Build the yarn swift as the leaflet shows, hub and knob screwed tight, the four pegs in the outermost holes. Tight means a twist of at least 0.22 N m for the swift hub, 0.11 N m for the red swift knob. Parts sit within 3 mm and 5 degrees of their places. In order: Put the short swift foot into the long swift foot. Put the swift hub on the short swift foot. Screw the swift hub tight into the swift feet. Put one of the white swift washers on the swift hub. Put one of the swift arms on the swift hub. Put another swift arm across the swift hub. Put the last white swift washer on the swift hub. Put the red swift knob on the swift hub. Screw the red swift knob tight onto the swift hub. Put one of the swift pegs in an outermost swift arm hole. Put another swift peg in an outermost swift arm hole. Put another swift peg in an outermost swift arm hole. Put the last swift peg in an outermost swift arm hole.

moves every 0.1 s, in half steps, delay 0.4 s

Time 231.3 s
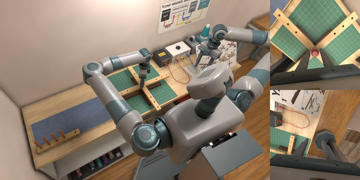C553 R610715459489599491564500423060e699651440 L517752456500600500503500600045e449673406

hold
hold
L499498496500502500497
hold
L499498496500500500497
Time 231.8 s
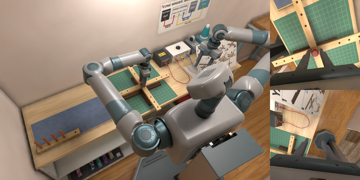C553 R610715459489599491564500423060e699651440 L517752456500600500470500595045e449674407

hold
L499498499501500499497
hold
L499498499500500500497
L500498497500500500500
L500498497500500500497
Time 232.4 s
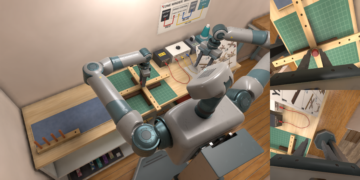C553 R610715459489599491564500423060e699651440 L517752456500600500470500596040e449674407

hold
L500500497500500500497
hold
hold
hold
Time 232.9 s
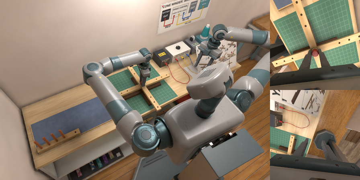C553 R610715459489599491564500423060e699651440 L517752456500600500471500596031e449674406

L499502496
L499504496500502500500
L499504496500518500500
L500504497500538500500e501502501
L500504497500566500500
L501504496500590500500
Re496498501 L501504496500606500500e503502503
L501504496500612500500
L501504496500614500500
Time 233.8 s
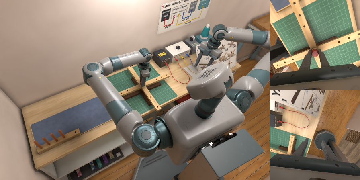C553 R610715459489599491564500423060e699651441 L517752456500600500478500598030e449674406

L501504496500614500500
L501504496500614500500e501504501
Re494504506 L501504496500614500500
L500504494500614500500
L500504494500612500500e500504500
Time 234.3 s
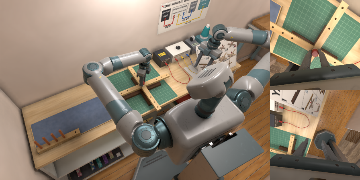C553 R610715459489599491564500423060e699651440 L517752457500600500545500589030e449673407

L500504494500598500500
L500504494500576500500
L500504494499548501500
hold
hold
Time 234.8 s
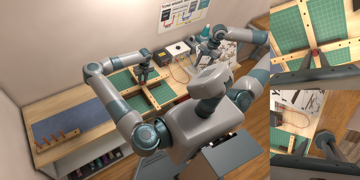C553 R610715459489599491564500423060e699651441 L517752457500600501593500537030e449674406

hold
hold
hold
hold
L500504494500518500500
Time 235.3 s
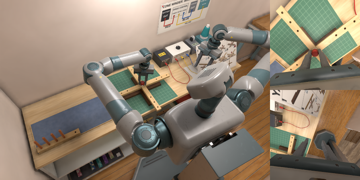C553 R610715459489599491564500423060e699651441 L517752457500600500600500496030e449673407

L500504494500540500500
L500502494499568499500
L500502494499590499500e500504500
L499502496500606500500
L497502494500612500500
L497502494500614500500
L497502494500614500500e500502500
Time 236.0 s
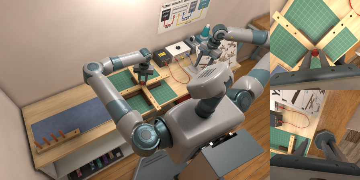C553 R610715459489599491564500423060e699651441 L517752457500600501598500478030e449674407

L496502496500614500500
L496502496500614500500
L497504497500614500500
L497504497501612501500e501504501
L497504497501596501500
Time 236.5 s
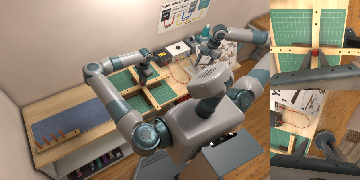C553 R610715459489599491564500423060e699651441 L518752457501600500556500417030e449674406

L497504497501576501500
L497504497500548500500
hold
hold
hold
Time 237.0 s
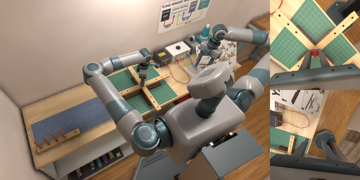C553 R610715459489599491564500423060e699651441 L518753457501600500481500402030e449674407

hold
hold
hold
L497502497500518500500
L497502497500538500500
L497502497501568501500
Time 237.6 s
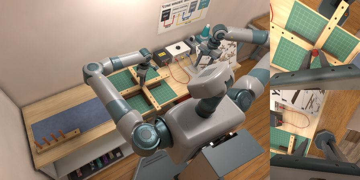C553 R610715459489599491564500423060e699651441 L518753456501600500461500408030e449674407

L497502497501590501500e504500501
L497502497501606501500
L499502499500612500500
L497502500500614500500e501502501
L497502500500614500500
L497502500500614500500
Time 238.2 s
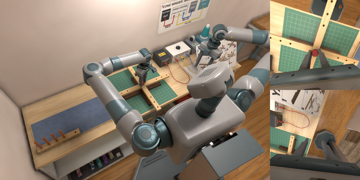C553 R610715459489599491564500423060e699651441 L518753456500600500436500423030e449674407

L499500499500614500500
Re496500501 L499500499500614500500e501500501
L499500499501612499500
L499500499501596499500
L500500497501576499500
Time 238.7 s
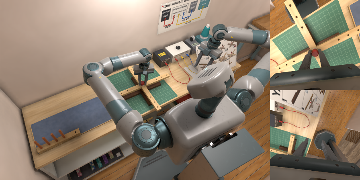C553 R610715459489599491564500423060e699651441 L518753456500600500400500492030e449674407

L500500497500548500500
hold
hold
hold
hold
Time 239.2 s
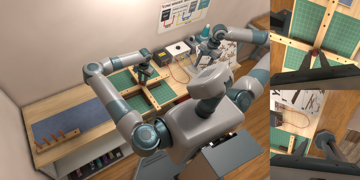C553 R610715459489599491564500423060e699651440 L517753456500600500420500560030e449674406

hold
hold
L500500497500500500515
hold
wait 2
L499498499
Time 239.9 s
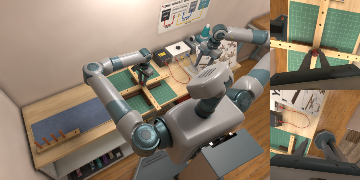C553 R610715459489599491564500423060e699651440 L517753456500600500427500568030e449674407

L499496499
L499496499501488499500
L500496500501468499500
L499498499500438500500e500498500
L499500499500406500500
L499500496500382500500
L499500496500370500500e500500500
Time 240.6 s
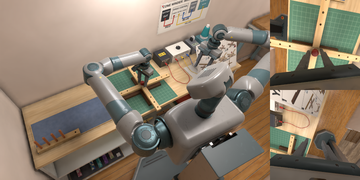C553 R610715459489599491564500423060e699651440 L518753456500600500425500566045e449674407

L499498496500366500500
L499496499500366500500
Re496498501 L499498499500364500500e503498503
Re497506503 L499498499500364500500
L500498497500364500500
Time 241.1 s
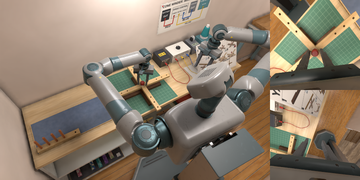C553 R610715459489599491564500423060e699650440 L517753456501600500400501501045e449674406

L500498497500366500500
L500498497500366500500
L500500497499364501500e503502503
Re497498503 L500498497500364500500
L500498497500364500500e504498504
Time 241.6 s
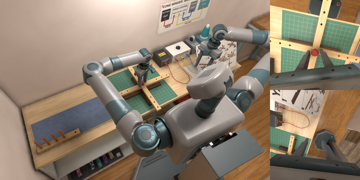C553 R610715459489599491564500423060e699651440 L517753457501600500442500418045e449673406

Re497506503 L500500497500364500500
L499496499500364500500e501498501
L500498497500366500500
Re496496501 L499496499500366500500e503494503
L499500496500366500500
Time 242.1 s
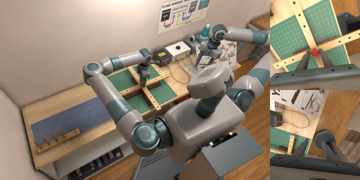C553 R610715459489599491564500423060e699651441 L518753457500600500534500406045e449674407

L497500497500364500500
L500496497500364500500e500502500
L500498497500364500500
L500498497500364500500e500500500
L499498496500364500500
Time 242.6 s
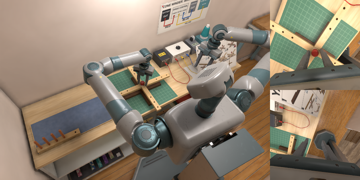C553 R610715459489599491564500423060e699651440 L517753457500600500596500473045e449673407

L499498496501364499500e499494499
L499498496501366499500
L500498497501366499500
L500498497500366500500
L499498499500376500500e501502501
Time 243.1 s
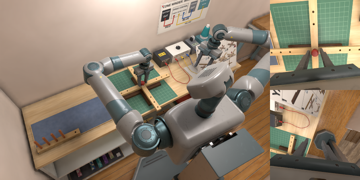C553 R610715459489599491564500423060e699650440 L517753457500600500577501564045e450673407

L499498499500396500500
L499498499500426500500
hold
hold
L500498497501496499500
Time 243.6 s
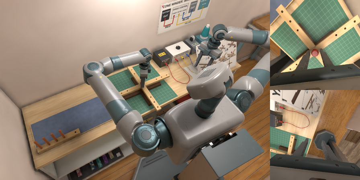C553 R610715459489599491564500423060e699651440 L517753457500600500495500600045e449673407

hold
hold
L499498496500500500497
hold
L500498497500500500497
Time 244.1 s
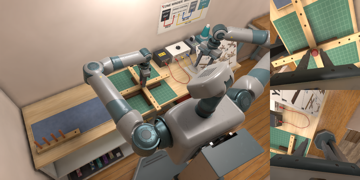C553 R610715459489599491564500423060e699650440 L517753457500600500471500596045e450673407

L499498499
L499498499500500500497
hold
L500498497500500500497
L500498497
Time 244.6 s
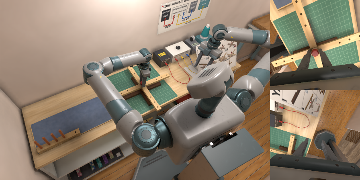C553 R610715459489599491564500423060e699650440 L518753456500600500471500596039e449673407

L500498497500500500497
hold
L499498499500500500497
hold
hold
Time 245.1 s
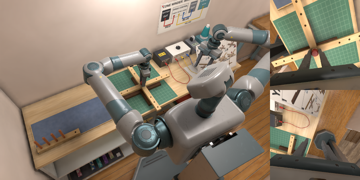C553 R610715459489599491564500423060e699650440 L518753457500600500471500596031e449673407

hold
L499500499
L497504497500502500500
L499504496500516500500
L499504496500536500500
L499504496500564500500e500502500
Re496506504 L497504497500586500500
L499504496500600500500
L499504496500606500500e500504500
L500504497500608500500
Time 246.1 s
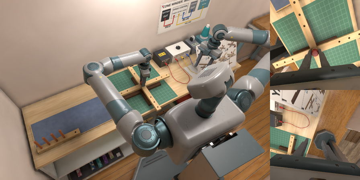C553 R610715459489599491564500423060e699650440 L518753457500600500478500597030e449673407

L500504497500606500500
L499504499500592500500
L499504499500574500500
L499504499500546500500e500502500
hold
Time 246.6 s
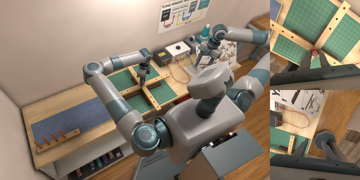C553 R610715459489599491564500423060e699651441 L517753456500600500542500591030e449673407

hold
hold
hold
hold
hold
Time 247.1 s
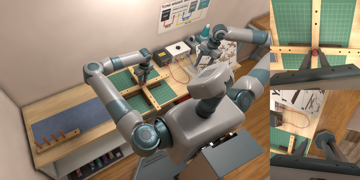C553 R610715459489599491564500423060e699651441 L517753456500600500579500561030e449673407

L500504497500540500500
L500504497500578500500
L500504497500610500500e500504500
L500504497501614499500
L500504497500586500500
hold
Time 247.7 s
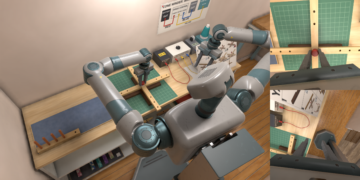C553 R610715459489599491564500423060e699651441 L517753456500600500585500553030e450673407

L500504497500520500500
hold
hold
hold
L500502497500500500497
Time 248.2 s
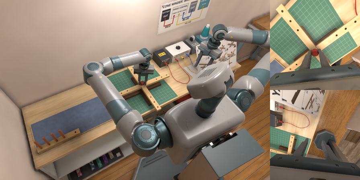C553 R610715459489599491564500423060e699651441 L517753456500600500600500497031e449673407

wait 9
L500504497500504500500
L500504497500508500500
L499504499500512500500
L499504499500512500500
L499504499500510500500
hold
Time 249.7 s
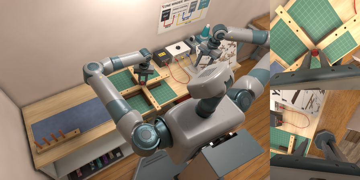C553 R610715459489599491564500423060e699651441 L517753457500600500600500495030e449673407

hold
hold
hold
hold
hold
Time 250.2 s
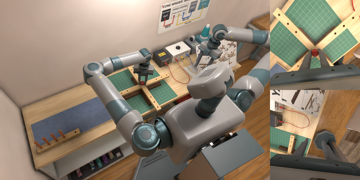C553 R610715459489599491564500423060e699651441 L517753457500600500599500489030e449674407

hold
hold
L499504496500500500515
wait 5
L499498499
L499498499
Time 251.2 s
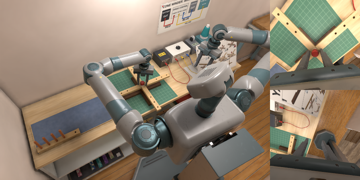C553 R610715459489599491564500423060e699651441 L517754457500600500599500489045e449674407

hold
hold
hold
hold
L500492497
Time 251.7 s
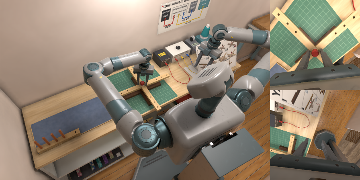C553 R610715459489599491564500423060e699651441 L517754457500600500599500489045e449674407

L500484497
L501470499
L499458499
L500450497e503464500
L499450496e501466499
L500458497
L500470497
L499482499
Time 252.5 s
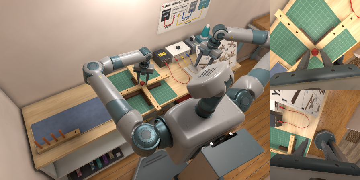C553 R610715459489599491564500423060e699651441 L517750457500600500599500488045e449672407

hold
hold
hold
L494498491
L486498486
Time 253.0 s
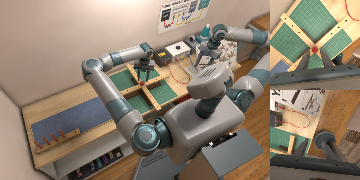C553 R610715459489599491564500423060e699651441 L517742457500600500599500489045e449667406

L472498474501496499500
L458496463501492499500
L438494449500490500500
L420490436500488500497
L405488425500486500500
L400488419500484500497e414492408
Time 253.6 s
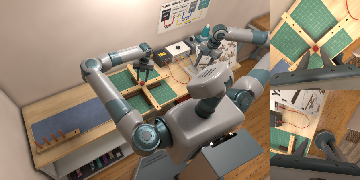C553 R610715459489599491564500423060e699651441 L516742455500600500599500489045e447666405

L398488415499482501500e417492402
L398490415499482501497e424490398
L398492415497482500500e425494391
L397494413499484499497
L396492412497484500500
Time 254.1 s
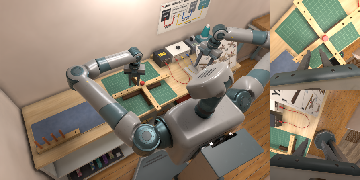C553 R610715459489599491564500423060e699651441 L500741443500600501600500498039e432666391

L396492412499484501497
L396488415499482501500
L396486415500482500500
L396486415500482500500
L396490412499484501500e468504363
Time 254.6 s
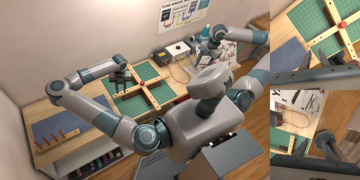C553 R610715459489599491564500423060e699651440 L481739428501600501600499509033e417665368

L396490412499484501500
L394490411499482501500
L396490412499482501500
L397490416500482500500
L398494418499484501500
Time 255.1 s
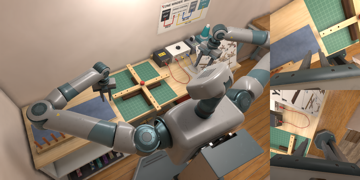C553 R610715459489599491564500423060e699651440 L458737409501600501598499522030e407666340

L398496415499484501500
L398496415499482501500
L398494415499482501500
L398496418500484500500
L398502418499486501500
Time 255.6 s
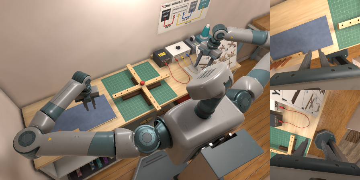C553 R610715458489599491564500423060e699651441 L436735391501600501594499534030e406669312

L401510421499488501500
L408516428499488501500
L421520438
L435518449500492503500
L455512463
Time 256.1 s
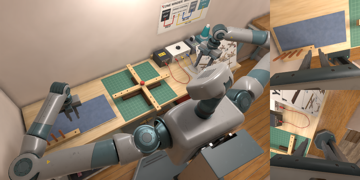C553 R610715458489599491564500423060e699651441 L415735375501600500590499544030e409673290

L470506476
L484502487
L494500494500500500500
hold
hold
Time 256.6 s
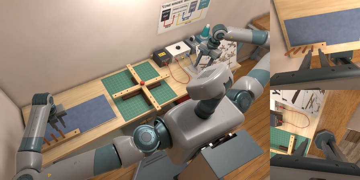C553 R610715458489599491564500423060e699651441 L399739362500600500587500550030e413675279

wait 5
L503498500
hold
hold
L508498503
L517498509
L530498518
L544498530
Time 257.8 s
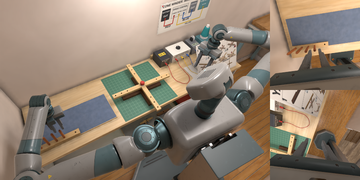C553 R610715458489599491564500423060e699651441 L397739361500600500586500550030e414676278

L562498545
L579498557500500500516
Re499500501 L593500568e477486571
L600500575
L604500579
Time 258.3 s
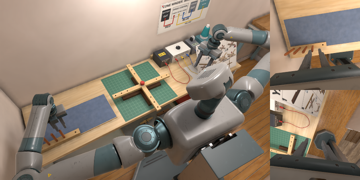C553 R610715458489599491564500423060e699651441 L401739364500600500586500550030e413675280

L607500582
L609500581
L610498582501502499500
L607498582e491478627
L606498581
